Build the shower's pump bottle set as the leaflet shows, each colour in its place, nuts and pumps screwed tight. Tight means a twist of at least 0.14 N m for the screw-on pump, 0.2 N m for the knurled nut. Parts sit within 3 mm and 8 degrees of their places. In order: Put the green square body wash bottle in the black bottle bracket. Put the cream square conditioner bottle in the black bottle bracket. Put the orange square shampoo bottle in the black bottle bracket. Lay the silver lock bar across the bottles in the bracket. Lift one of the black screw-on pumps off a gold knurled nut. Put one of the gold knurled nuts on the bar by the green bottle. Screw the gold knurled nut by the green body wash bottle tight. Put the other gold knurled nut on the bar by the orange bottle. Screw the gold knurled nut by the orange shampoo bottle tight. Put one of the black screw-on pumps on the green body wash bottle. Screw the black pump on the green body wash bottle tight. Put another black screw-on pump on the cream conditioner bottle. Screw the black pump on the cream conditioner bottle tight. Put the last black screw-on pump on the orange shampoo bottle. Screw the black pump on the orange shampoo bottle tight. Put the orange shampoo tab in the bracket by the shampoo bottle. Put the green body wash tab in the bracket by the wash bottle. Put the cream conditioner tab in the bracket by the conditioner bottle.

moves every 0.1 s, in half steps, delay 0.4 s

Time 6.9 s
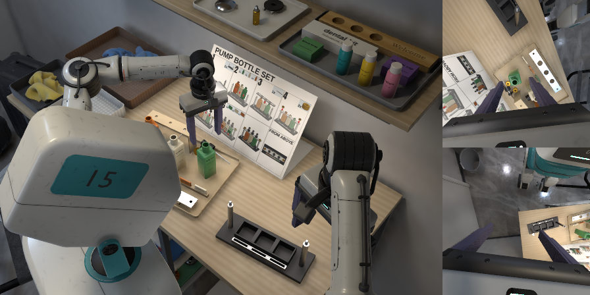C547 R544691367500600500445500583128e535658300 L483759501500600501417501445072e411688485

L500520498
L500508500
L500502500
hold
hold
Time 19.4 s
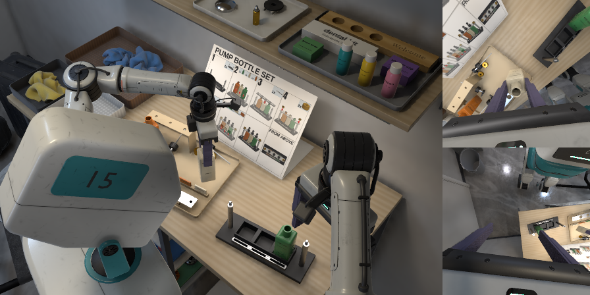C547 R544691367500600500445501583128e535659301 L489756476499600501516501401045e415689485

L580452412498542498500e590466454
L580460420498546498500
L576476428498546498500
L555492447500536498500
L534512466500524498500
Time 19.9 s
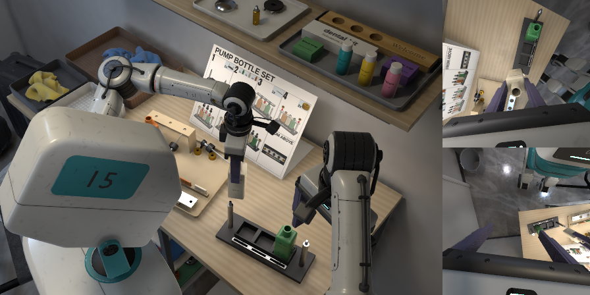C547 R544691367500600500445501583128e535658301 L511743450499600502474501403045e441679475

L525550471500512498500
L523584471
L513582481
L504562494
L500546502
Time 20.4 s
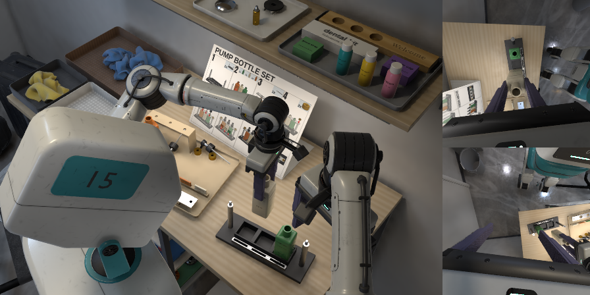C547 R544691367500600500445501583128e535658301 L525745436500600501447501415045e456680466

L500534502e502510502
L500520500
L500510500
hold
hold
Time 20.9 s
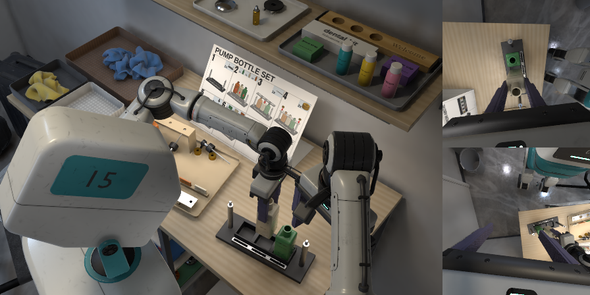C547 R544691368500600500445500583128e535659301 L527762433500600501447501415045e460687467

hold
hold
hold
L498526502
L496552502
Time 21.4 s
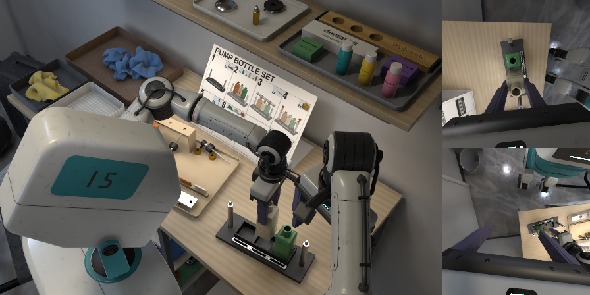C547 R544691367500600500445500583128e535659301 L527763433500600501447501415045e460688467

L496552502
L498538502
L500532500
L502530500
L500532502500500502500
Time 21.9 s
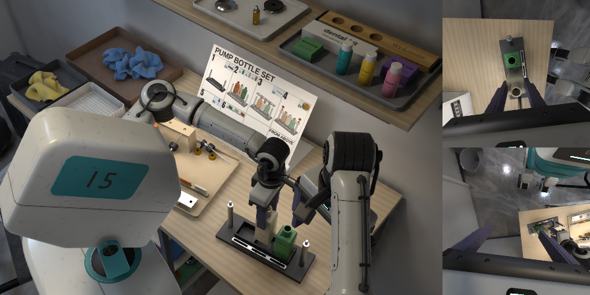C547 R544691368500600500445500583128e535659301 L526771434500600501447501415045e460692468

L502528502
L500518502
hold
hold
hold
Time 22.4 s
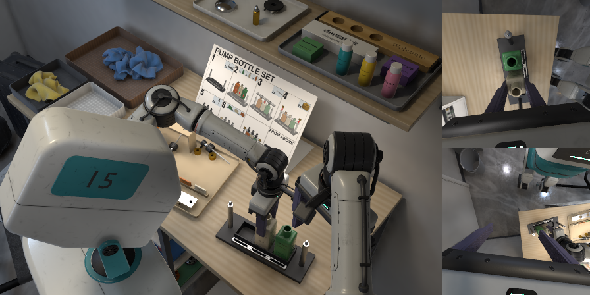C547 R544691367500600500445500583128e535659301 L527780434500600501447501415045e461696468

L500500500500500500517
hold
hold
L500500500
L500500500
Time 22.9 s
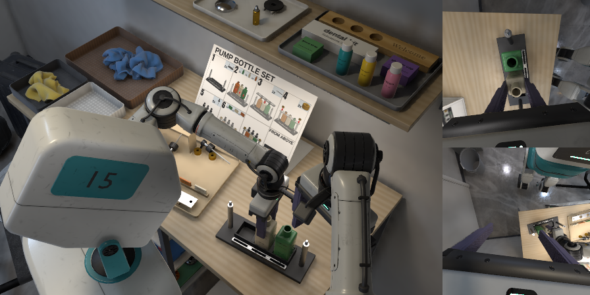C547 R544691367500600500445500583128e535659301 L527780434500600501447501415045e461696468

hold
hold
L500452502
L494408510500498500500
L466410534500488500500e455452520
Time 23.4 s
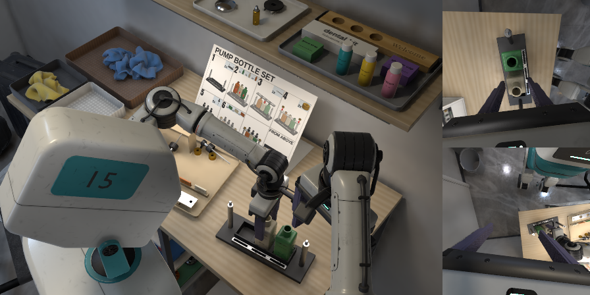C547 R544691367500600500445500583128e535659301 L527781434500600501447501415062e461696468

L435434559500476502500e428460537
L416466582500468502500e406480550
L405492594500464502505e393498551
L405502600500464502500e388508545
L409502602500464502500e390514535
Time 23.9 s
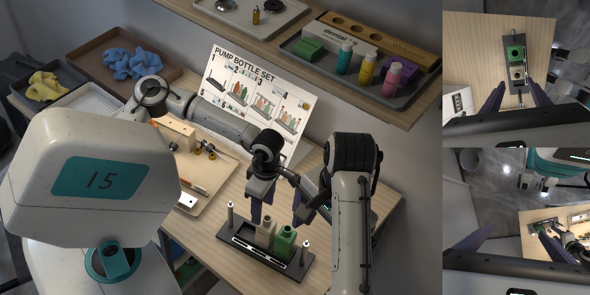C547 R544691367500600500445500583128e535659301 L522764439500600501452501412062e456689470

L411500602500464502500e395516525
L411496598500464502500
L411498594502464502500
L411498592502464502500
L409500592502464502500
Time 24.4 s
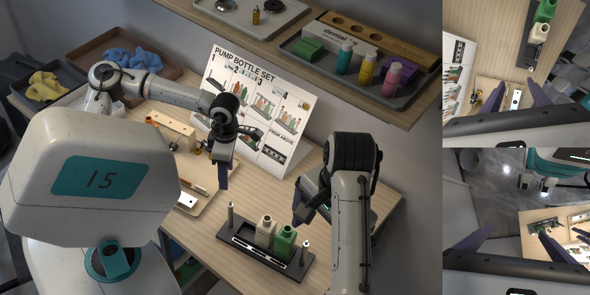C547 R544691367500600500445500583128e535659301 L495761469500600501488501401067e420689484

L407504598502466502505
L407504600500466502500
L407502600500464502500e443524487
L407500600502464502500e451516486
L409498600502466502500
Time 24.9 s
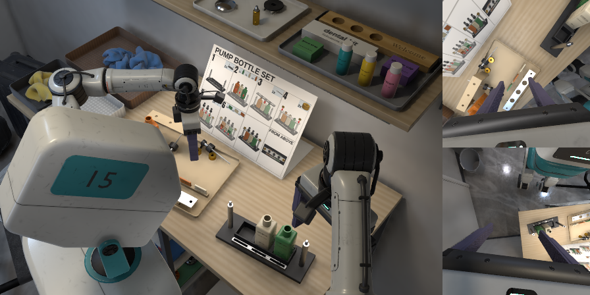C547 R544691367500600500445500583128e535659300 L470761496499600501522501403072e395698485

L413498594502466502500
L422502586502468502500
L443508561502478502500
L468516537504488502500
L487524519
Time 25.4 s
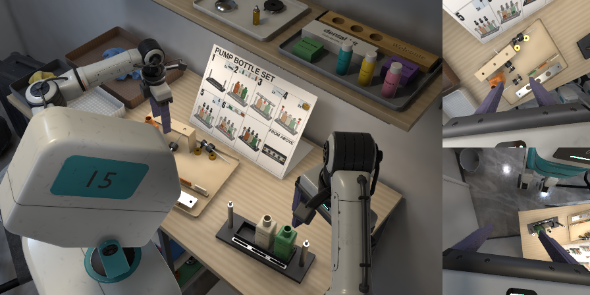C547 R544691367500600500445500583128e535659300 L447761521499600499551500414072e384702482

L496530508502498500500
L500522502
L502510500
hold
L500500500
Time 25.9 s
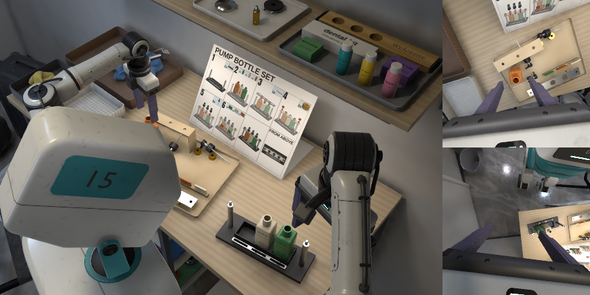C547 R544691367500600500445500583128e535659300 L436766533498600500563501423072e382705482

hold
hold
hold
L500532502
L500562504
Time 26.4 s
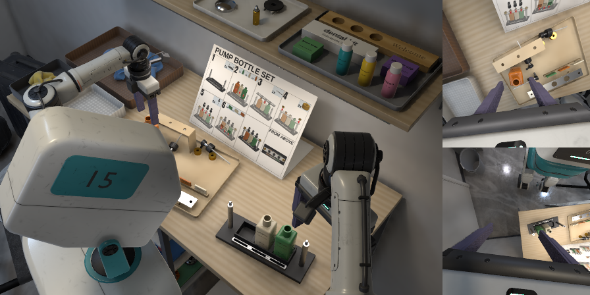C547 R544691367500600500445500583128e535659301 L436768533499600501564501423072e381705482

L498566504
L498554500
L498534498
L500516498
hold
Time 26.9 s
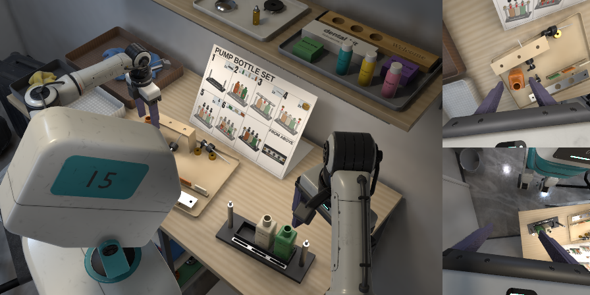C547 R544691368500600500445501583128e535659301 L436778534498600500564501423072e382707482

hold
L500500500500500500464
hold
hold
hold
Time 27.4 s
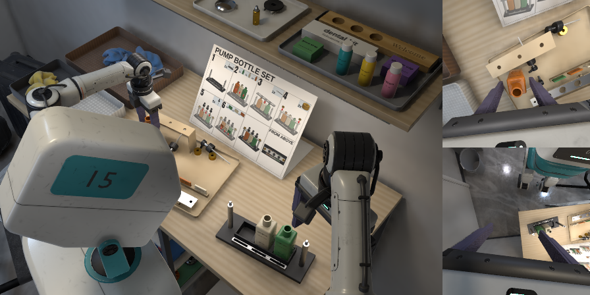C547 R544691367500600500445500583128e535659301 L436783533499600501564501423072e381708482

hold
hold
hold
hold
L511464488500504500500
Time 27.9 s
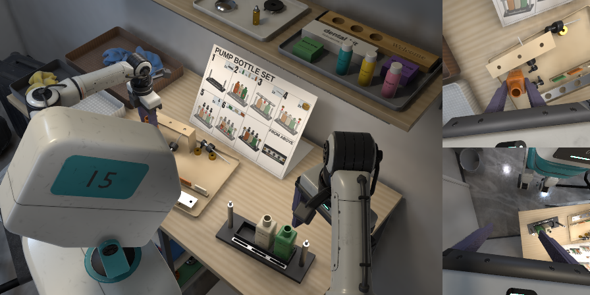C547 R544691367500600500445500583128e535659301 L436783533499600500564501423045e381708482

L525432473500510500500
L549436444500522500500
L568454421498532500500e512482503
L578460414498534500500
L580460414498534500500
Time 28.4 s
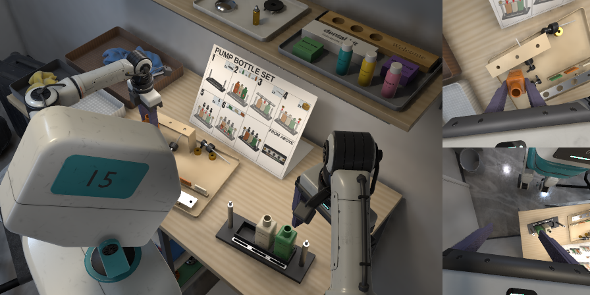C547 R544691368500600500445501583128e535659301 L438778531499600501562501421045e381707482

L580462410498536500500
L581464406498536500500
L581466406498536500500e556464511
L583466406498536500500e562454507
L580466410498534498500
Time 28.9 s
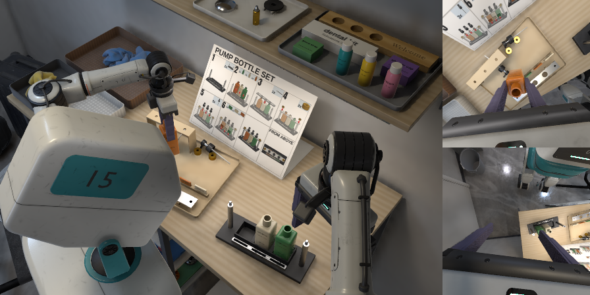C547 R544691367500600500445501583128e535658301 L459764507499600501532502405045e387701483

L576466412498534498500
L580466410498536500500
L584466410500536500500
L580468414500534498500e587460482
L574468415498534498500
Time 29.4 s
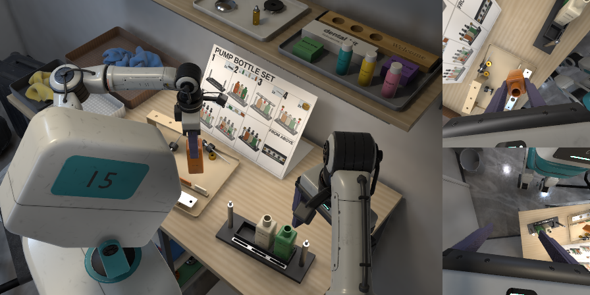C547 R544691367500600500445501583128e535659301 L481754480499600501498501400045e405691485

L570464417498536498500
L568470419500536500500
L557486435500532500500
L544508450498526498500
L534542464498514498500
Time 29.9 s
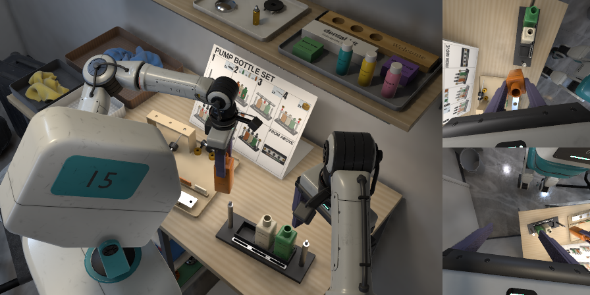C547 R544691367500600500445501583128e535658301 L502745456500600501464501407045e430681479

L525568471500506498500e532518494
L515570485e518518499
L502558498
L498544502
L500534500
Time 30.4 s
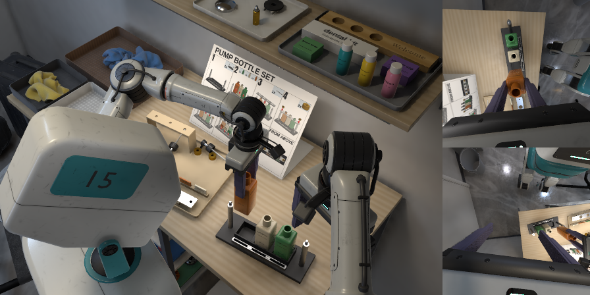C547 R544691368500600500445501583128e535658301 L513751442500600501446501416045e445682474

L502518500
L500508500
L500502500
hold
hold
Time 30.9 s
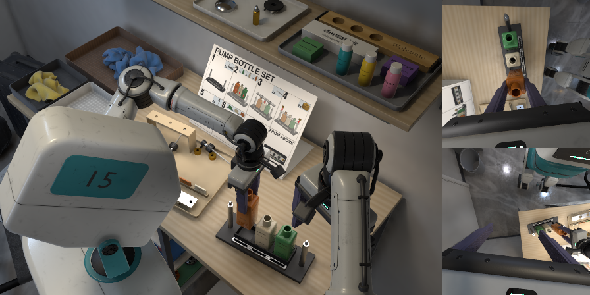C547 R544691367500600500445500583128e535659301 L514763441500600501446501416045e447686475

hold
hold
L502528498
L504556498
L502554498502498500500
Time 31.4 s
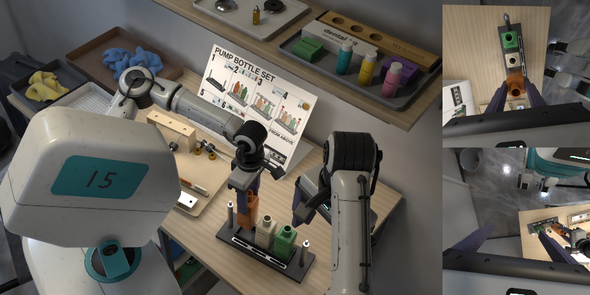C547 R544691367500600500445500583128e535659301 L514763441500600501446501416045e447686475

L500538498
L498530500
L500528502
L500530500
L500528500
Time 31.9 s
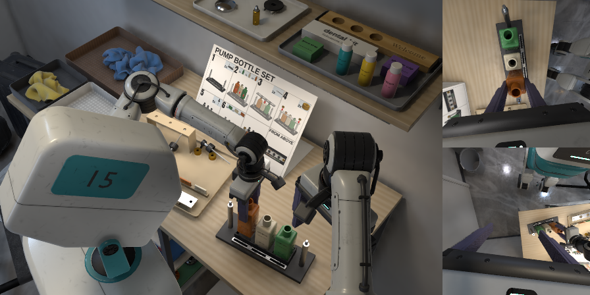C547 R544691368500600500445500583128e535659301 L515773441500600502447502415045e449690475

L500514500
hold
L500500498
hold
hold
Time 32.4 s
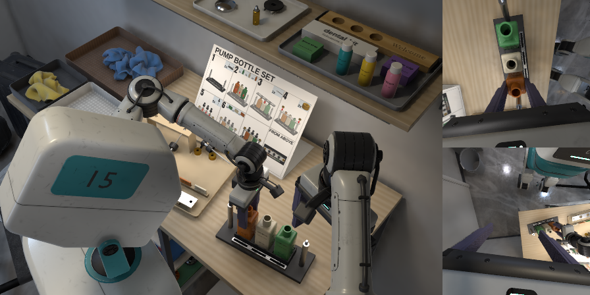C547 R544691367500600500445500583128e535659301 L514781441500600502447502415045e450694476

hold
L500500500500500500517
hold
hold
hold
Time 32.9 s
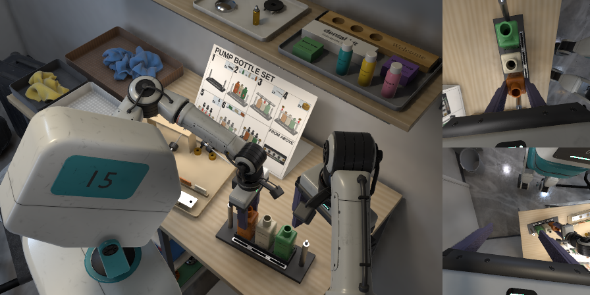C547 R544691367500600500445500583128e535659301 L514781441500600502447502415045e450694476

hold
hold
hold
hold
L498460504
